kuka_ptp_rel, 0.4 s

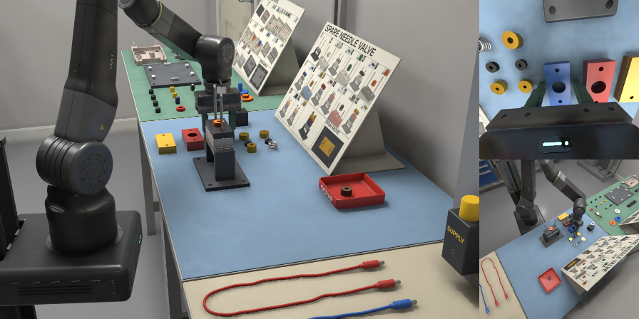R joints -53 27 98 0 55 -49, 365 292 16, 1 0 -100, -98 -20 -1, 56. Torso joints 380. Base. Camera 363 -1150 598, 3 91 -41, 100 -4 -1

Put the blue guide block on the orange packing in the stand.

PTP_REL {A1 0.16, A2 0.15, A3 -0.31, A4 0.43, A5 0.38, A6 -0.44}
GRIP(46.2)
